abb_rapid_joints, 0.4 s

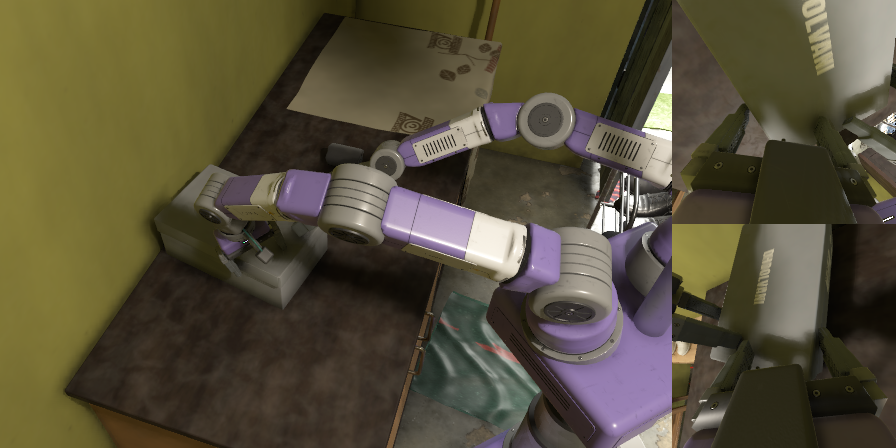R joints -28 91 22 50 -20 13 -6, 523 377 125, 27 71 -65, 75 -58 -32, 94. L joints 50 52 15 61 -12 60 -36, 472 505 121, 12 -27 -96, 1 -96 27, 94. Torso joints 279. Camera -306 718 1082, 60 -30 -74, -45 -90 0
T_ROB_R: MoveAbsJ [-27.9,91.1,22.4,50.0,-20.3,12.8,-6.3], vmax, fine, tool0;
T_ROB_R: g_MoveTo 94.0;
T_ROB_L: MoveAbsJ [49.9,51.9,14.7,61.0,-11.6,60.1,-36.3], vmax, fine, tool0;
T_ROB_L: g_MoveTo 94.0;
Set_torso [279.2];

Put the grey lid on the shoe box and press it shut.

T_ROB_R: MoveAbsJ [-25.5,90.4,24.8,52.4,-20.8,12.4,-8.6], vmax, fine, tool0;
T_ROB_L: MoveAbsJ [50.6,52.7,15.2,59.1,-11.1,61.3,-38.0], vmax, fine, tool0;
